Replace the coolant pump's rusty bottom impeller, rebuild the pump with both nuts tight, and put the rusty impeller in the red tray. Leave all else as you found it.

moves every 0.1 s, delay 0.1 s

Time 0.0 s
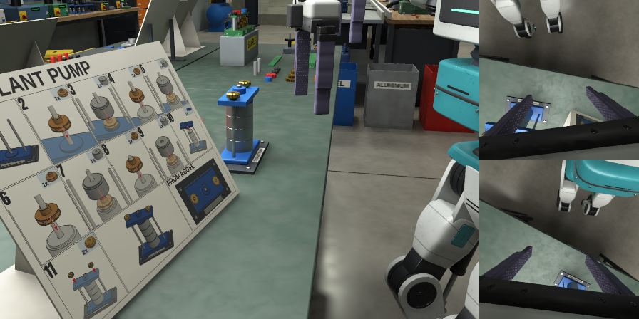C521 R562534524500600500512500401128e570488595 L533554453500600500512500401128e582491396

hold
L500496500
L500488500
L500483500
L500483500
L500488500
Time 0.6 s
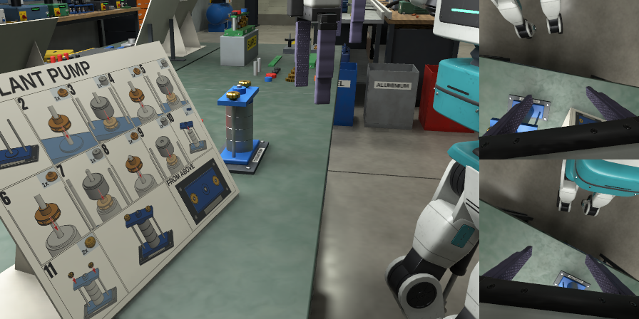C521 R562534524500600500512500401128e570488595 L533548453500600500512500401128e583488397

L500495500
hold
hold
B501500500
B510500502
B524500505
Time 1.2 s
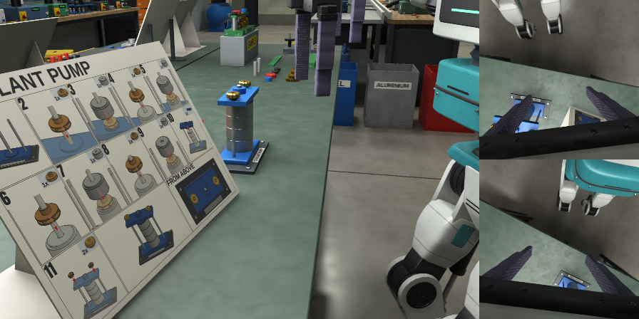C521 R561534523500600500512500401128e568488595 L532546452500600500512500401128e582488397

B539500508
B550500510
B555501511
B553501510
B546500509
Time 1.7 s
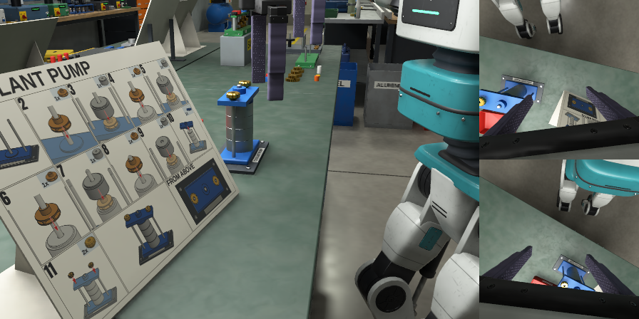C521 R533534516500600500515500401128e539488588 L507546444500600500516500401128e559488390

B534500507
B519500504
hold
hold
hold
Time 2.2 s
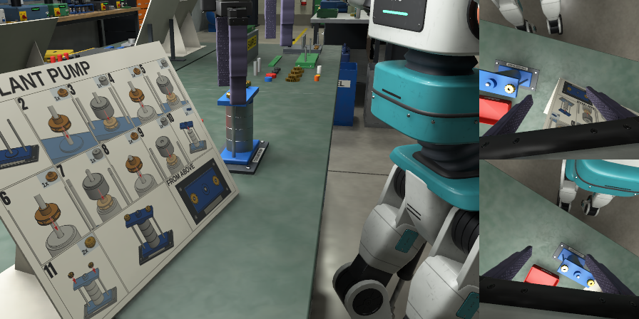C521 R524534514500600500517500401128e528488585 L499546441500600500517500401128e551488388

hold
hold
hold
hold
R499501500500511500460e505491502 L499494497500492500460
R498501499500523500460e508485503 L498488491500482500460
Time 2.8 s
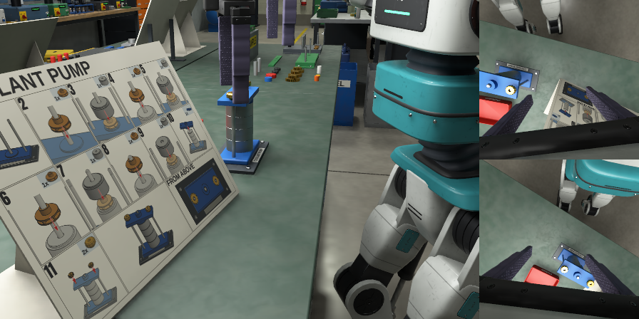C521 R524534513500600500515500401128e529486586 L499546441500600500519500402128e552487388

R498501498500536500460 L495489478500473500460
R498502498500546500500 L492493464500465500460
R496504497500550500460e505490500 L490498456500462500500
R494504496500551500460e505489499 L489501453500462500500
R493505495500551500460e503491497 L490505454500462500500
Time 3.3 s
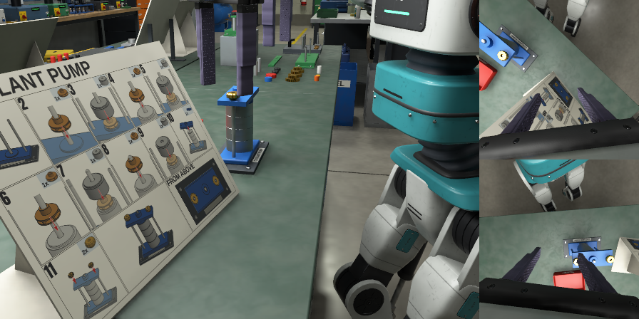C521 R522535512500600501440500420088e532480585 L495542424500600500571500429088e557486382

R492506494500551500460e502492496 L490509458500463500500
R491507494500551500469e502491495 L493510469499470500500
R490508494499551501500 L496508480499479500500
R489508494499551501500 L498504491500489501500
R489508493500551500500
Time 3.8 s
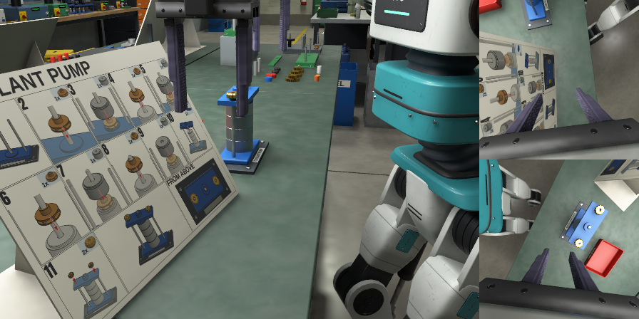C521 R517539509500600500400500505048e532476582 L491546407500600500597500478080e560489377

R489508492500551500500
R490508493500551501500
R490508493500551501500
R489508493500551500500 L500500500
R489508493499551500500
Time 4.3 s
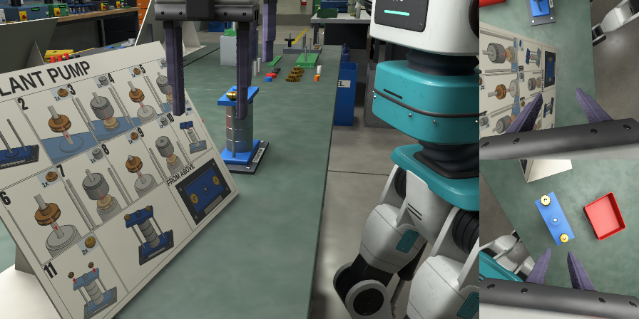C521 R511544505500600501448499586040e531473576 L491546407500600500598501478080e560489377

R490508493500551501500
R491508494500551501500e502489488
R492507494500551500500e504488489
R493505495499551500500e504489490
R493505496500551500500e504490490
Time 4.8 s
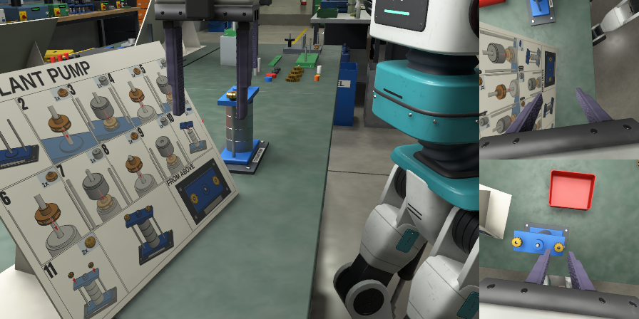C521 R506548502500600500542500591040e532468570 L491546407500600500598501478080e560488377

R495504497500551500500
R497503498500549500500
R498502499500540500500
R499502499500529500500
R499501500500516500500
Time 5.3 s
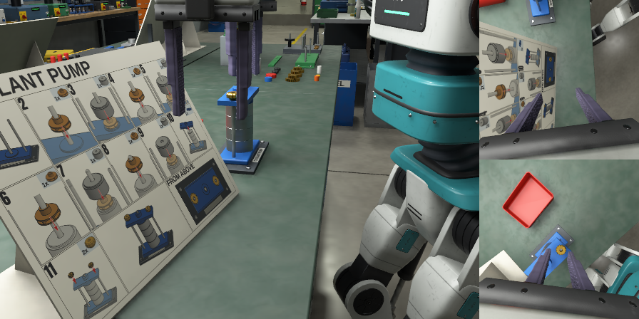C521 R504550500500600500596500527040e535463566 L491546407500600500598500478080e560489377

hold
hold
R502506504
R503512507
R502515505
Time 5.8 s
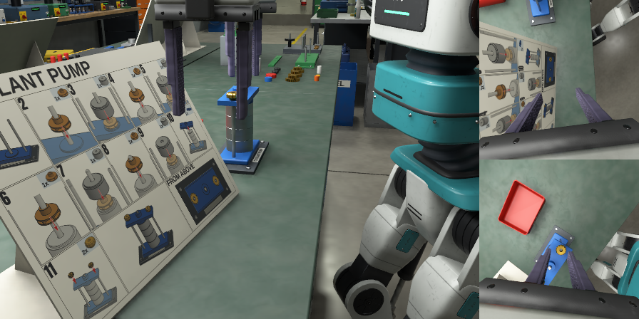C521 R504552501500600500598500519040e535463567 L491546407500600500598501478080e560489377

R500515501
R500509500
hold
R500500500
hold
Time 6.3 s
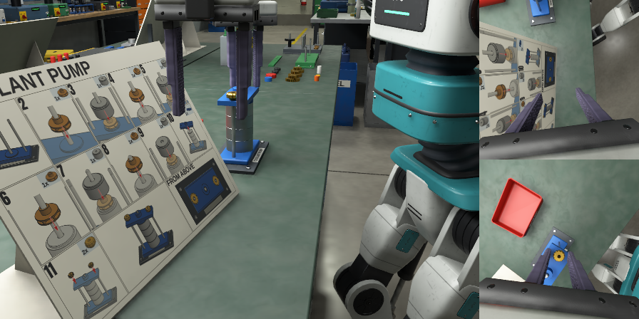C521 R505557502500600500598500519040e534465567 L491546407500600500598501478080e560489377

hold
R500500500500500500460
hold
hold
hold
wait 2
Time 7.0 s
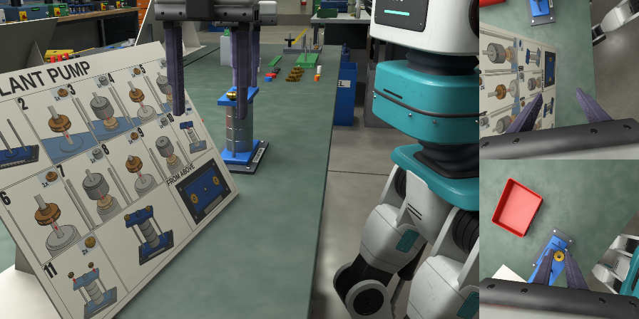C521 R505557502500600500598500519026e534465567 L491546407500600500598500478080e560489377

R500500500500487500500
R500500500500465500500
R500500500500450501500e494511506
R500500500500446501500
R500500500500445500500
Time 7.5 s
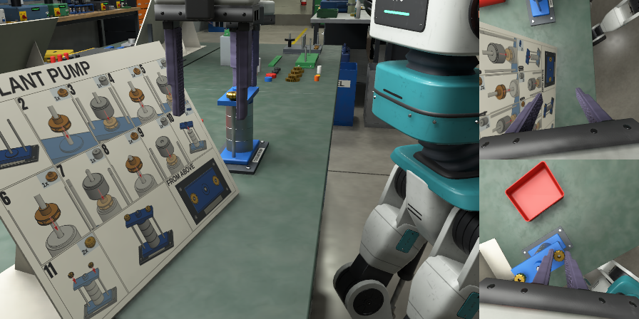C521 R505557502500600500566500575026e531469570 L491546407500600500598500478080e560489377

R500500500500445500500
R500500500500445500500
R500500500500446500500e495510505
R500500500500446500500
R500500500500445500500
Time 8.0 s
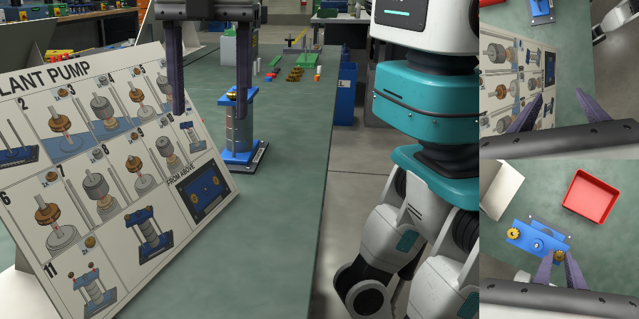C521 R505556502500600500469500595026e527476572 L491546407499600500598501478080e560488377

R500500500500445500500
R500500500500445500500e497509503
R500500500500445500500
R500500500500445500500
R500500500500445500500
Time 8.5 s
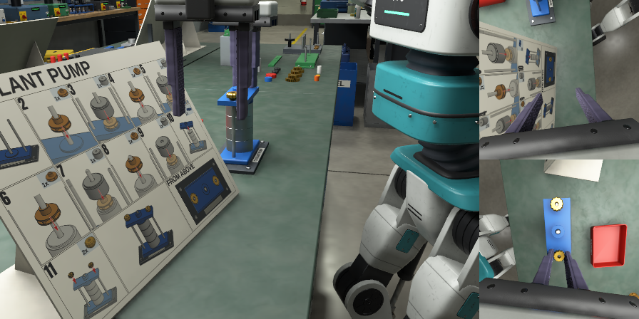C521 R505556502500600500402500520026e525483574 L491546407500600500598500478080e560489377

R500500500500445500500e497508502
R500500500500446500500
R500500500500445500500 L500500500
R500500500500445500500e498507502
R500500500500445500500
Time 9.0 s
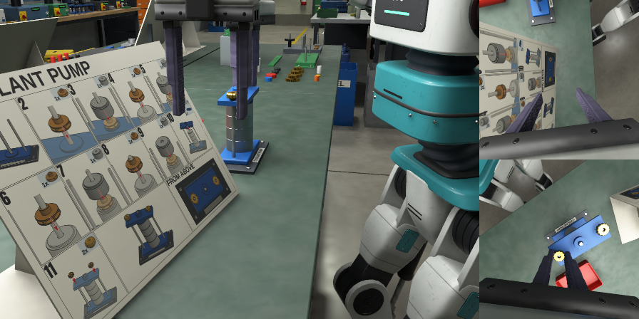C521 R505556502500600500433500425026e523487575 L491546407500600500598500478080e560489377

R500500500500445500500
R500500500500445500500
R500500500500446500500e498506501
R500500500500446500500
R500500500500445500500
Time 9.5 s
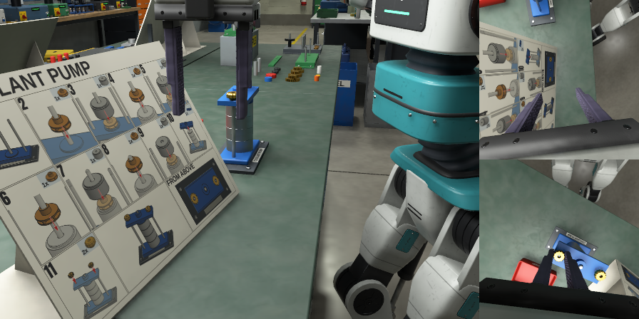C521 R505556502500600500531500405026e522492575 L491546407500600500598501478080e560488377

R500500500500445500500
R500500500500457500500e500503502
R500500500500480500500
R500500500500495500500
hold
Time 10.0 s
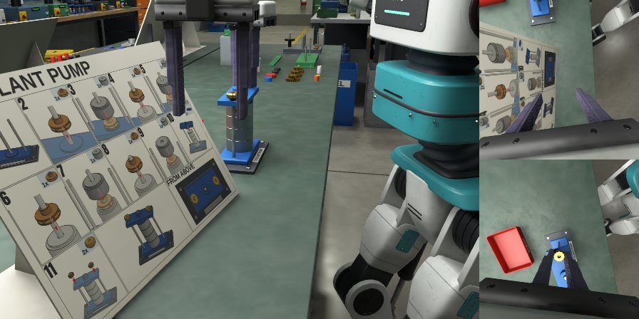C521 R505556502500600500579500439026e521494575 L491546407500600500598500478080e560489377

hold
R500500500500500500515
R500500500500500500509
hold
hold
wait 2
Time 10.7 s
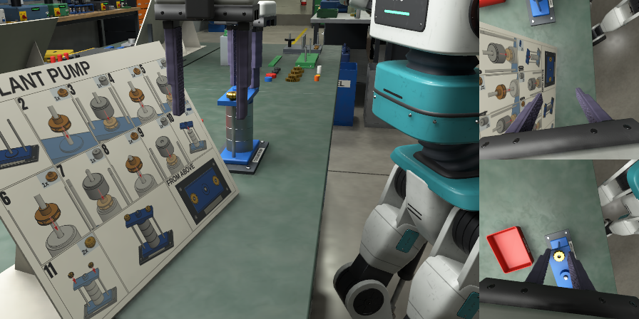C521 R505556502500600500579500439035e521494575 L491546407500600500598501478080e560488377

R500500500500513500500
R500500500500535500500
R500500500500550500500
R500499500500554500500
R500499500500554500500e503490501
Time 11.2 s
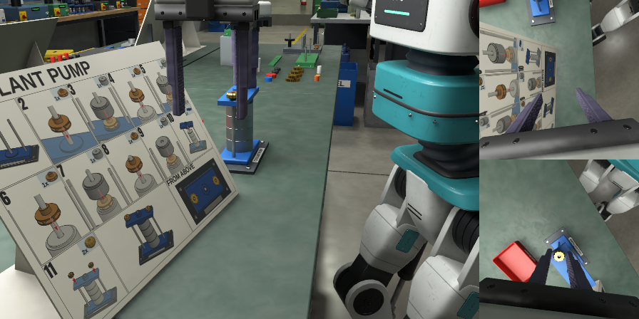C521 R505556502500600500535500406035e522492575 L491546407500600500598500478080e560488377

R500500500500554500500
R500500500500555500500
R500500500500555500500e503492500
R500500500499555500500
R500500500499554500500
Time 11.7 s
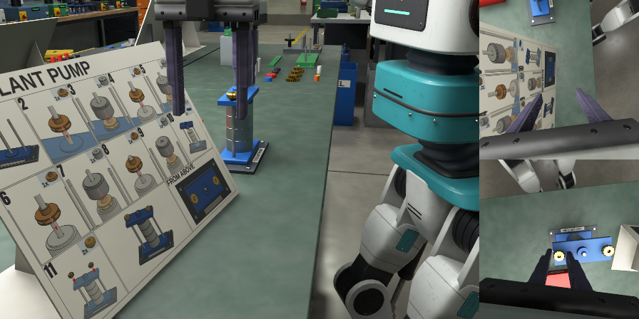C521 R504556502500600500437500422035e523487575 L491546407500600500598500478080e560489377

R500500501500554500500e504489499
R500500500500555500500
R500500499500555500500
R500500500500554500500
R500500500500554500500e504489498
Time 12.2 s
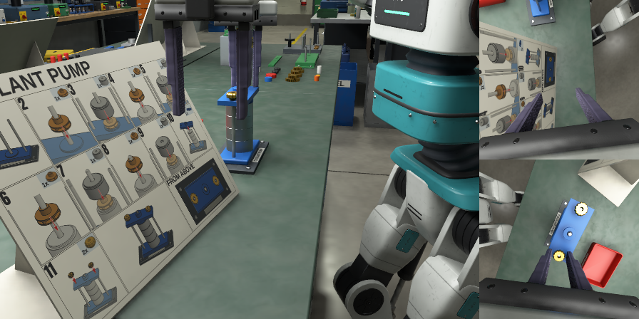C521 R504556502500600500401500515035e525483574 L491546407500600500598500478080e560488377

R500500500499555500500
R500499500500555500500
R500500500500554500500e505488497
R500500500500554500500
R501500500500555500500
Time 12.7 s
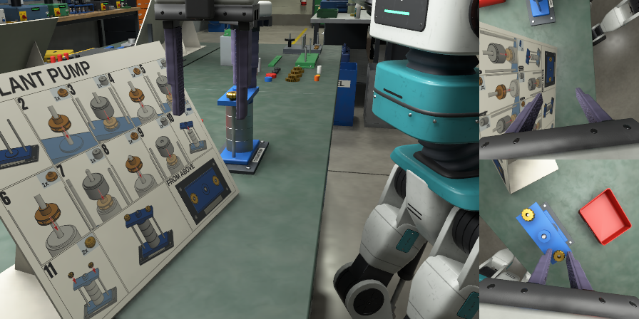C521 R504556502500600500463500593035e527476573 L491546407500600500598500478080e560488377

R500500500500555500500e506487495
R500500500500554500500
R500499500500554500500
R500500500500555500500
R500500500500542500500e507488494
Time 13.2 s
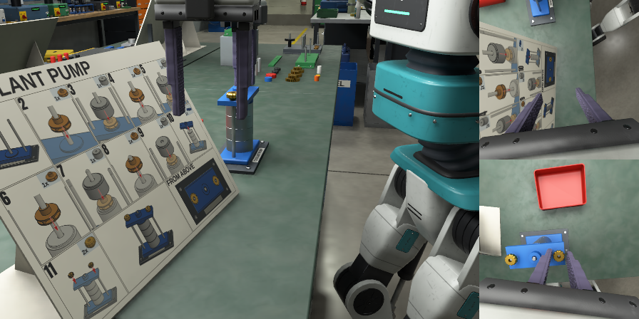C521 R505556502500600500562500579035e531470570 L491546407500600500598500478080e560488377

R500500500500520500500
hold
hold
R500500500500499500465
hold
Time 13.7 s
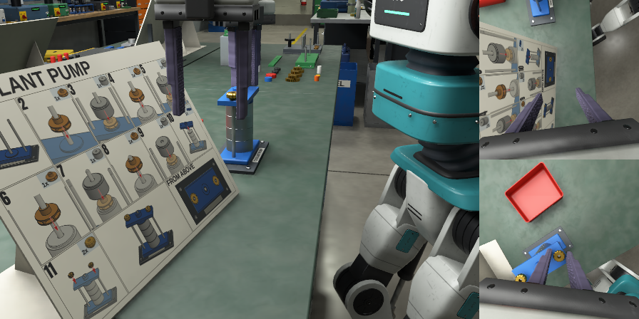C521 R505556502500600500581500558035e532468569 L491546407500600500598500478080e560489377

R500500500500500500500
hold
hold
hold
R500500500500496500500
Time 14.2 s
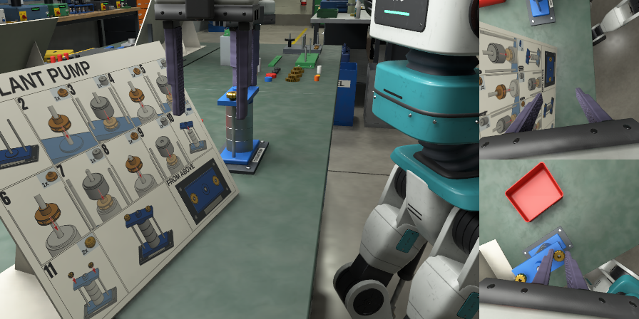C521 R505556502500600500581500558026e532468569 L491546407500600500598501478080e560489377

R500500500500477500500
R500500500500456500500
R500500500500447500500
R500500500500446500500
R500500500500446500500e495510504
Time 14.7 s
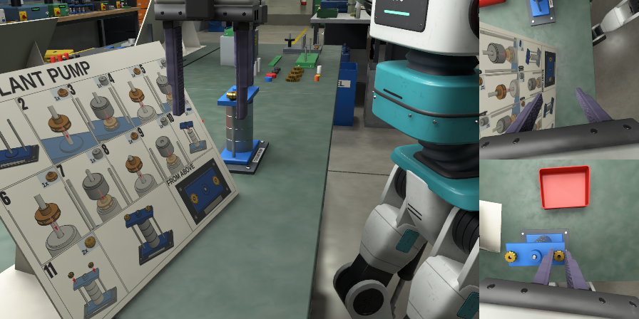C521 R505556502500600500519500598026e529474572 L491546407500600500598501478080e560489377

R500500500500445500500
R500500500500445500500
R500500500500446500500
R500500500500446500500e496509503
R500500500500445500500
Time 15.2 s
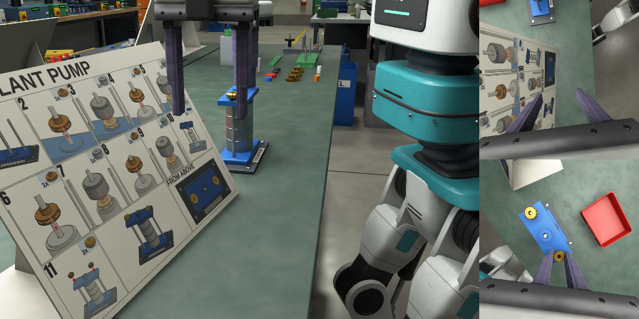C521 R505556502500600500425500566026e526480574 L491546407500600500598501478080e560488377

R500500500500445500500
R500500500500446500500
R500500500500445500500e498507502
R500500500500445500500
R500500500500445500500
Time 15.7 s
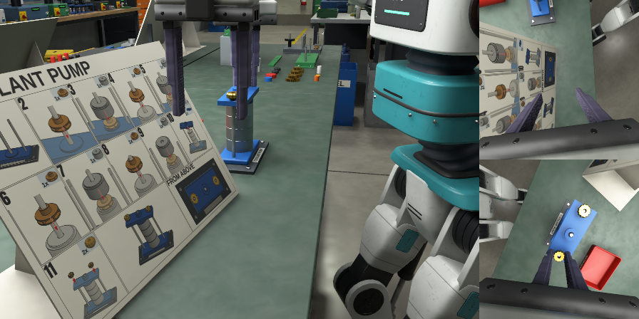C521 R505556502500600500405500468026e524485575 L491546407500600500598500478080e560489377

R500500500500446500500
R500500500499446500500e498508502
R500500500499445500500
R500500500500445501500
R500500500500445501500
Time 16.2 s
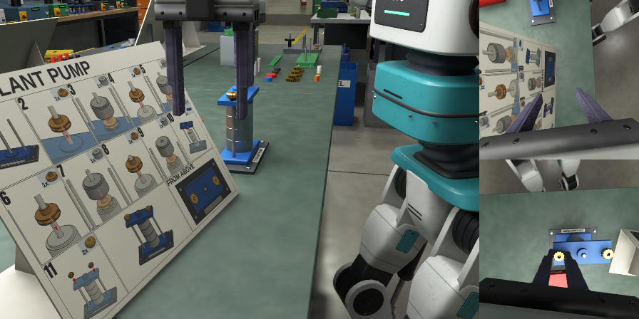C521 R505556502500600500480500402026e522490575 L491546407500600500598500478080e560489377

R500500500500445500500e498506501
R500500500500446500500
R500500500500446500500
R500500500500449500500e499505501
R500500500500468500500
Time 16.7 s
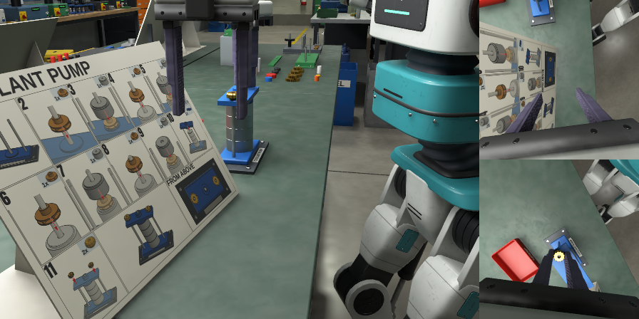C521 R505556502500600500573500431026e521494575 L491546407500600500598501478080e560488377

R500500500500489500500
hold
hold
R500500500500500500514
R500500500500500500509
hold
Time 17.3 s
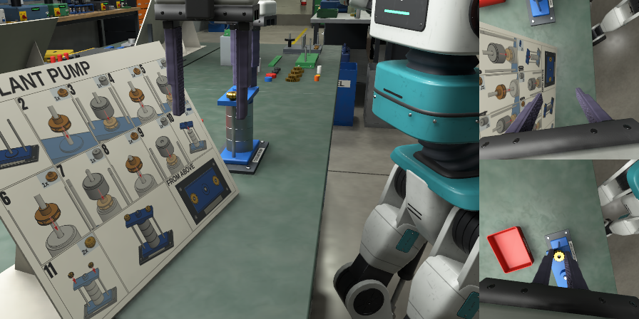C521 R505556502500600500579500439036e521494575 L491546407500600500598500478080e560488377

hold
R500500500500513500500
R500500500500535500500
R500500500500549500500
R500500500500554500500e503492501
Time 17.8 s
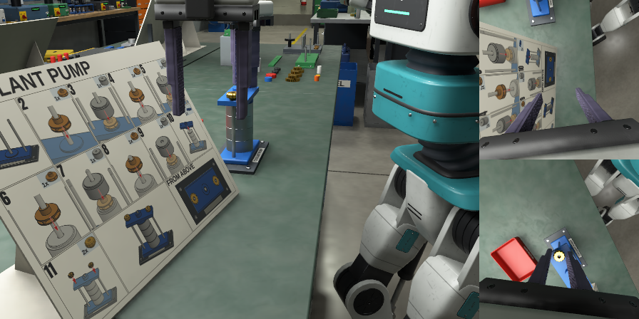C521 R505556502500600500545500411035e521493575 L491546407500600500598500478080e560488377

R500500500499555500500
R500500500499554500500
R500500500500554500500e502491499
R500500500500555499500
R500499500500555500500
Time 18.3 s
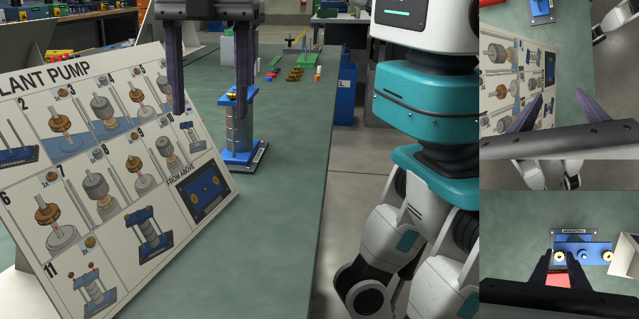C521 R505556502500600500445500416035e523488575 L491546407500600500598501478080e560488377

R500500500500555500500e504490499
R500500500500554500500
R500499500499554500500
R500500500499555500500
R500501500500555500500e504489498
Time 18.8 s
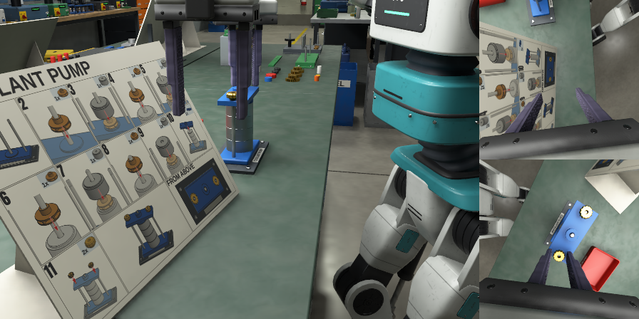C521 R505556502500600500400500505035e525484575 L491546407500600500598500478080e560489377

R500500499500554500500
R500499500500554500500
R500500500500555500500e504488497
R500500500500555500500
R500499500500554500500
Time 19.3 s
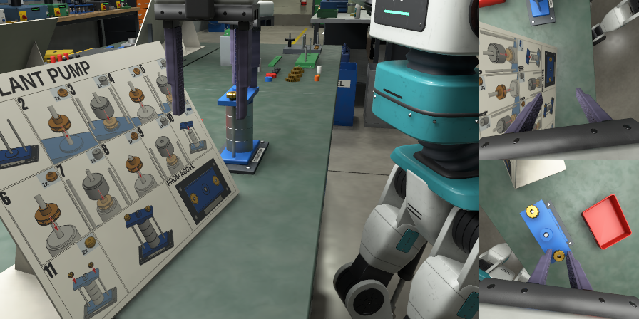C521 R505556502500600500454500589035e527478573 L491546407500600500598501478080e560488377

R500500500500554500500e506488496
R500500500500555500500
R500500500500555500500
R500500500500554500500
R500500500500554500500e508485494
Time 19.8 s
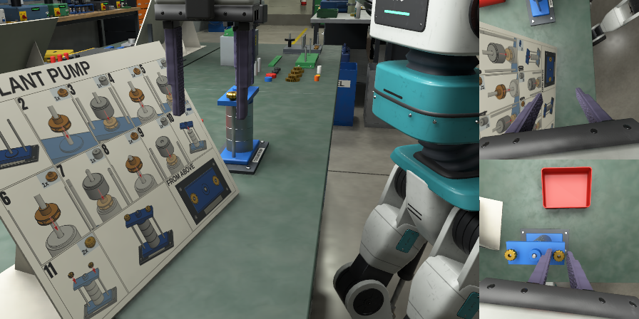C521 R505556502500600500553500585035e530471571 L491546407500600500598500478080e560489377

R500500500500542500500
R500499500500520500500
R500500500500505500500
hold
hold
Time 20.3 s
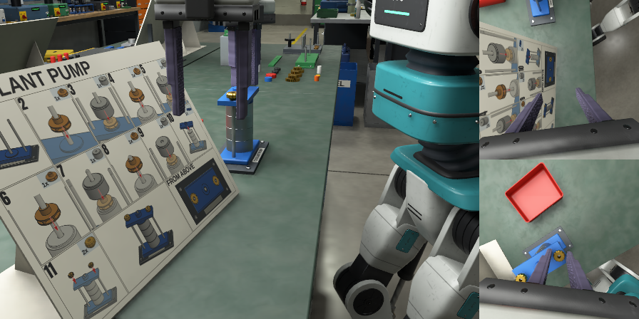C521 R505556502500600500581500558035e532468569 L491546407500600500598501478080e560489377

hold
R500500500500500500465
hold
hold
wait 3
R500500500500496500500
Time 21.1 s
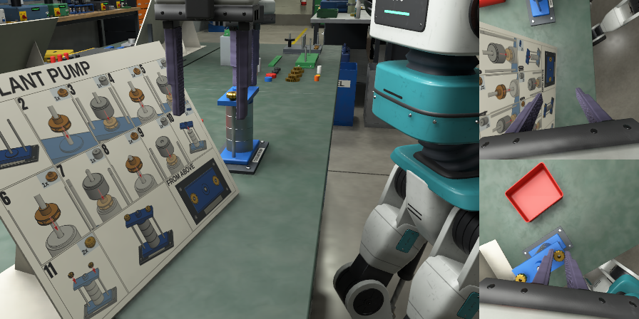C521 R505556502500600500581500558026e532468569 L491546407500600500598500478080e560489377

R500500500500477500500
R500500500500456500500
R500500500500447500500
R500500500500446500500
R500500500500445500500e495510504
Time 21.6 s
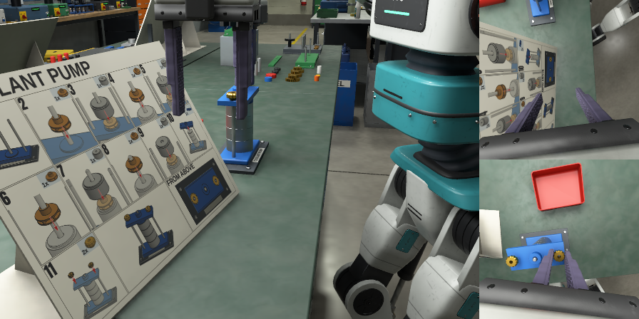C521 R505556502500600500529500596026e529474572 L491546407500600500598500478080e560489377

R500500500500445500500
R500500500500446500500
R500500500500446500500
R500500500500445500500
R500500500500445500500e497508503
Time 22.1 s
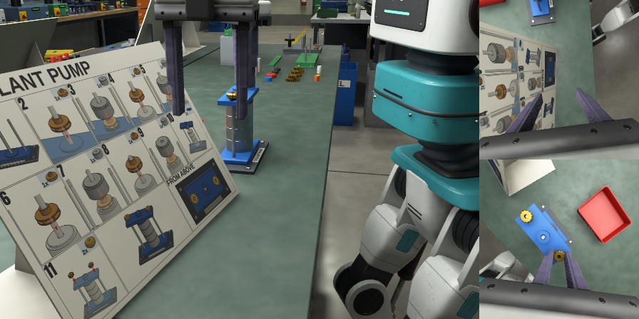C521 R505556502500600500432500573026e526481574 L491546407500600500598501478080e560488377

R500500500500445500500
R500500500500445500500
R500500500500446500500
R500500500500446500500e498507502
R500500500500445500500
